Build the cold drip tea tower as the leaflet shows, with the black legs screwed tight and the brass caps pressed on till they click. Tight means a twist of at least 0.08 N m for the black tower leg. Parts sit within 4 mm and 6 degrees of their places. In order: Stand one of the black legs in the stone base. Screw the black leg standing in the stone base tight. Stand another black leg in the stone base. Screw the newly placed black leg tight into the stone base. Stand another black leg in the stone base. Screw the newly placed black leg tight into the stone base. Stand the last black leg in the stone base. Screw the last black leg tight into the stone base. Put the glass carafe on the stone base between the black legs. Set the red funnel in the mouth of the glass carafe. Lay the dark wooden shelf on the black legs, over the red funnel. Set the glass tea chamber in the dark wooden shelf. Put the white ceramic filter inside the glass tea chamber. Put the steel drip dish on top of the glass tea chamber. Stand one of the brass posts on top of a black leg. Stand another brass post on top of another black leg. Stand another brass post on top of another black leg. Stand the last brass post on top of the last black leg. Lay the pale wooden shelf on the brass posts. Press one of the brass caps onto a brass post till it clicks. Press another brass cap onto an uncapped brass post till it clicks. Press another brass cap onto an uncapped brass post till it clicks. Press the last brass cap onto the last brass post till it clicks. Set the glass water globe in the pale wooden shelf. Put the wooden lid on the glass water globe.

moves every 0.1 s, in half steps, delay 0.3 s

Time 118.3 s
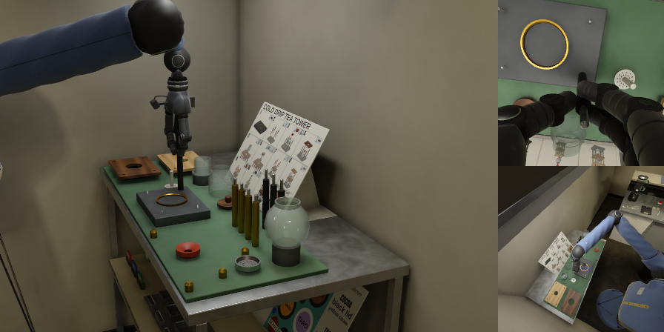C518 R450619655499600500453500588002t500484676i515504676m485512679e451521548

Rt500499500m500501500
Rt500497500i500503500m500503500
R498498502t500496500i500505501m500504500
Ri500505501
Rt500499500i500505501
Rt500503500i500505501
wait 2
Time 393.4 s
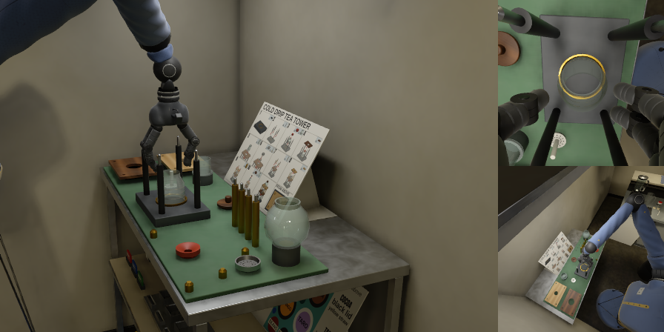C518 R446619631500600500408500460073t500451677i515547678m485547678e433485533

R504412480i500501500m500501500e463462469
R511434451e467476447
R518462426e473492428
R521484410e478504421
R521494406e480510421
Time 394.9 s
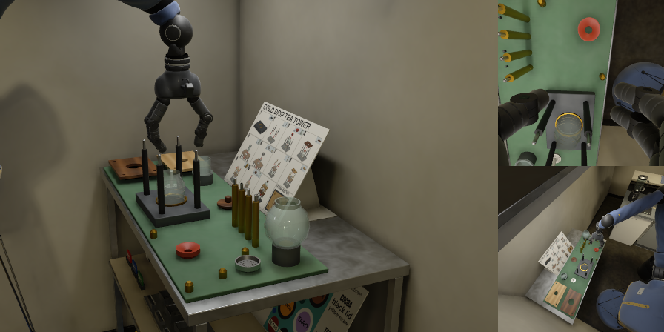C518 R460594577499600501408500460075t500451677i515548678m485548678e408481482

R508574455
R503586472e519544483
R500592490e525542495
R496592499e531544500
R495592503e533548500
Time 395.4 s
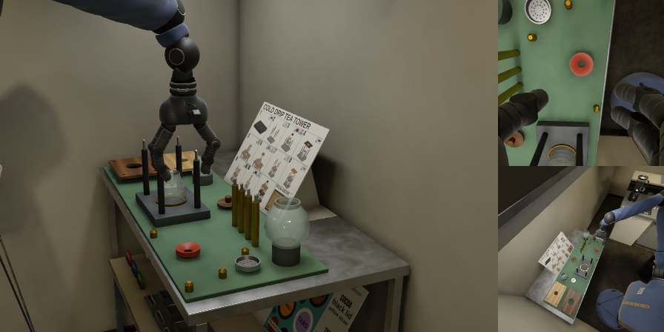C518 R465610560499600501408499460076t500450677i515548678m485548678e409492472

R498586502t500499500i500501500m500501500e531550500
R498578500e531570487
R498570502e529588477
R500560502e523586476
R500550502e518576481
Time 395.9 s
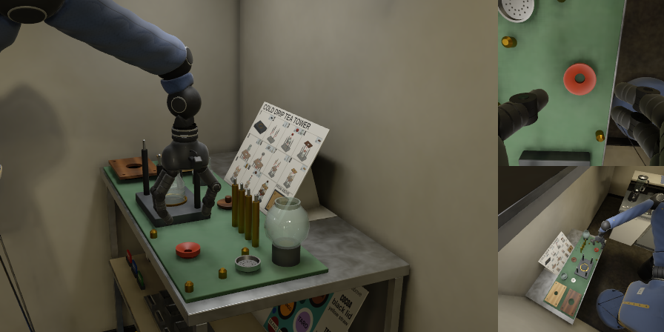C518 R465635559499600500408499460076t500450677i515549678m485549678e418505473

R498538502e513562484
R496530501e508544489
R496520501e505524495
R498512502
R500504502
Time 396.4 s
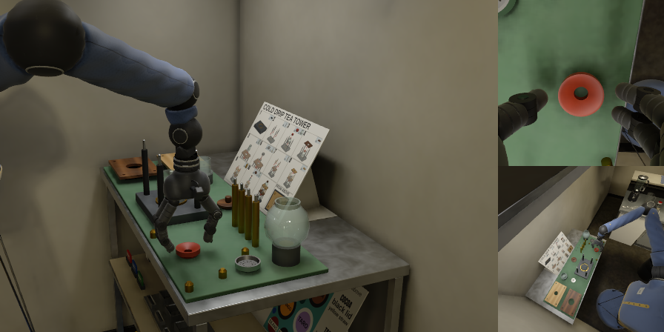C518 R465650559499600500408499460077t500449677i515549678m485549678e423523469

hold
hold
hold
Rt500505500i500495500m500495500
hold
Rt500505500i500495500m500495500
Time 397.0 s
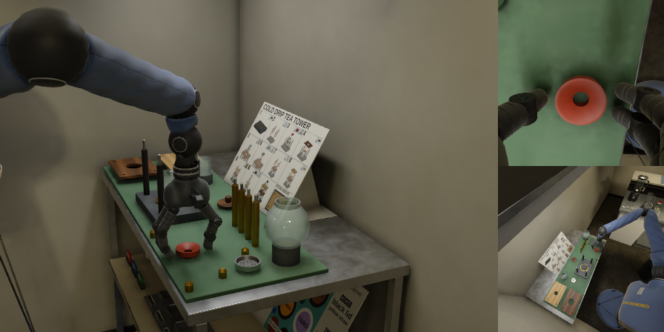C518 R465653559500600500408500460077t500449677i515549678m485549678e423524469

Rt500505500i500495500m500495500
Rt500505500i500495500m500495500
Rt500505500i500495500m500495500
Rt500505500i500495500m500495500
Rt500505500i500495500m500495500
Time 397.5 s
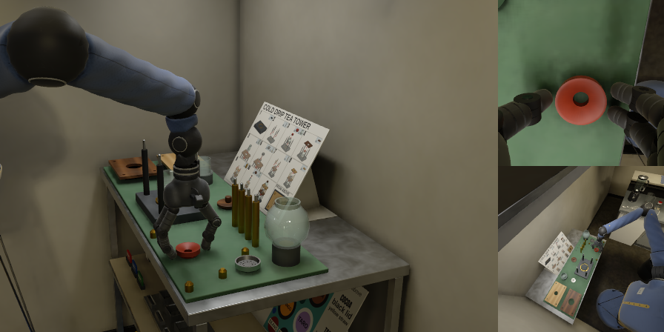C518 R465653559500600500408500460063t500457677i515542678m485542678e423524469

Rt500505500i500495500m500495500
Rt500501500i500495500m500499500
Ri500495500
Rt500503499i500499500m500498499
Rt500508498i500497499m500495499
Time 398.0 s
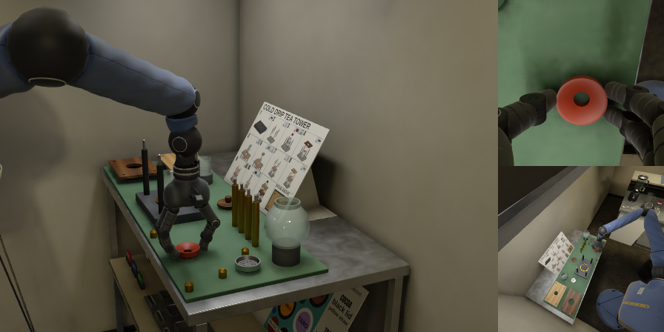C518 R465653559500600500408500460053t500461677i515535678m485538678e423524469

Rt500512497i500495498m500492498
Ri500493498m500491498
hold
hold
R498490502
R498482502
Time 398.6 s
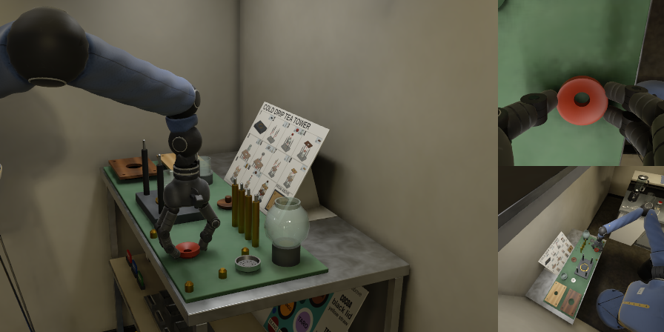C518 R465653559500600500408500460051t500463676i515535678m485537678e423524469

R498472502
R498462502
R498448502
R498438502e485474495
R496426501e481468494
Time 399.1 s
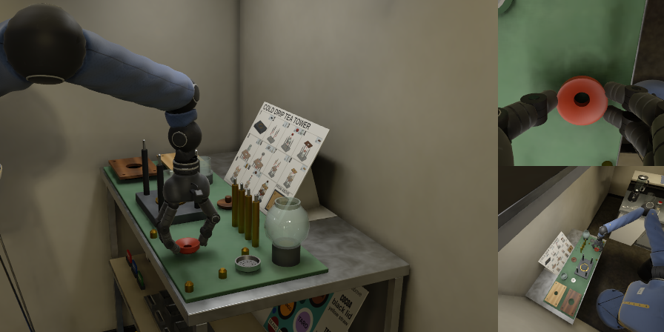C518 R465647559500600501408500461051t500463676i515535678m485537678e422522468

R496416501e481466494
R498408502e481464494
R498406502e480462496
R497404504e482462501
R497404508e483462505
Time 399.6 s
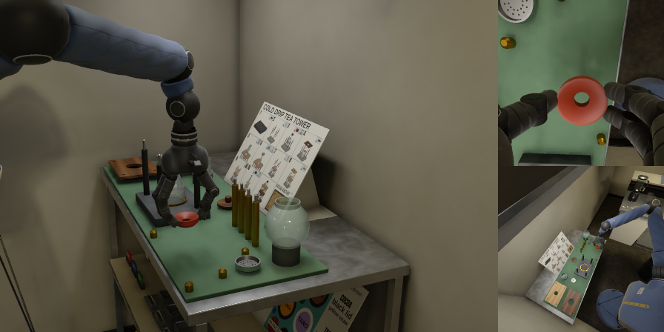C518 R465627559500600501408500460050t500463676i515535678m485537678e416513466

R494408519e489460514
R490414533e493454525
R484426552e494432544
R481442570e495416562
R477460581e501422569
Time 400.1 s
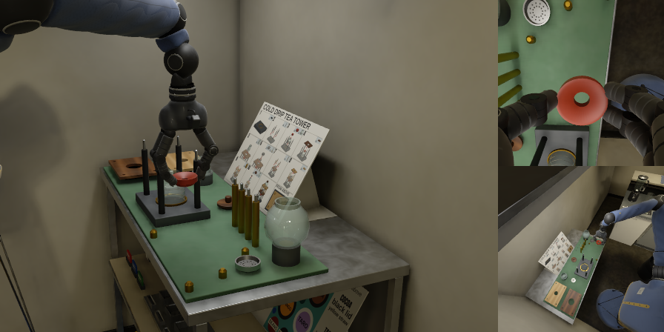C518 R464603562500600501408500461050t500463676i515535678m485537678e412500469

R474476587e512452565
R473490589e523476561
R473498591
R473498591
R473498593
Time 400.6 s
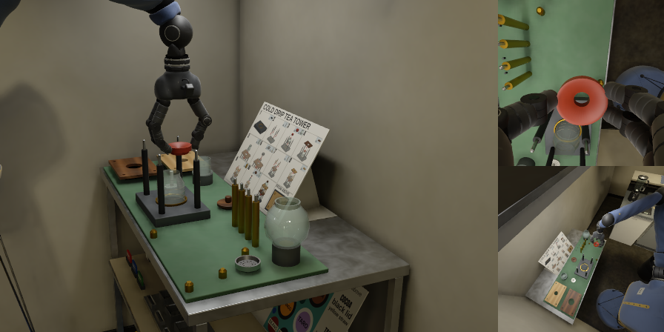C518 R458594584500600500408500461050t500463676i515535678m485537678e413483488

R473496593e528488568
R473496591e523486571
R473496593e523492571
R473502591e525498572
R476510587
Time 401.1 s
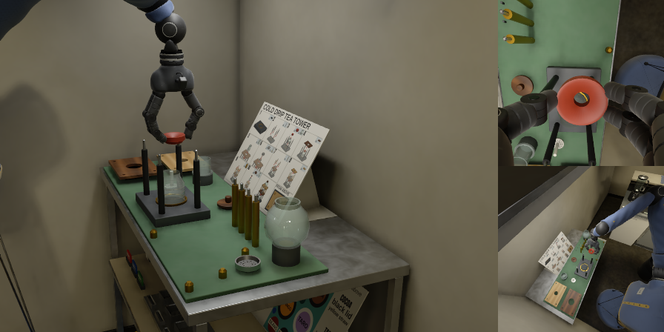C518 R452594608500600500408500461050t500463676i515535678m485537678e421478508

R477526581
R484550556500498500500
R491568529e542550526
R494572509e540558505
R498566502502500498500e533550500
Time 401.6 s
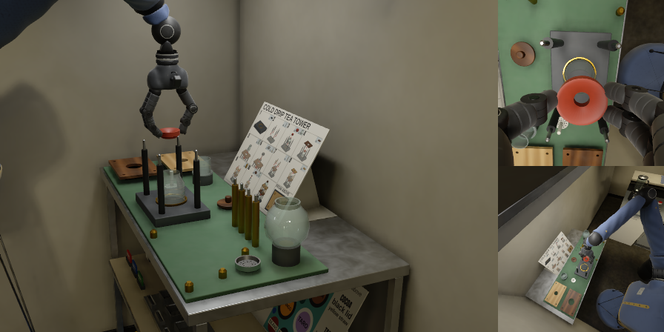C518 R446600630500600499408499460050t500463676i515535678m485537678e429480528

R498556500e524538500
R498546502e520532504
R498536502e516526503
R498530502
R498520502
